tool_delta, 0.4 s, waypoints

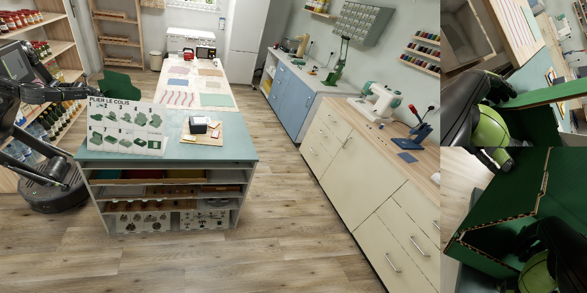R -686 823 1258, -1 100 -4, 30 4 95, 40, tips 14 15 125, 20 68 125, 4 72 125, -13 67 121, -28 70 109. L -729 754 1373, 75 0 -66, -62 -34 -71, 68, tips 14 -4 124, 21 -86 125, 4 -88 125, -12 -93 122, -28 -90 109. Base. Camera 1701, 8 63 77, 99 -12 0

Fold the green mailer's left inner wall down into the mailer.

R502499507502500500499t501503500i500503501m500501501r500500500l500500500 L504495516500500500496t502496500i500499500m500501500r500500500l501501500
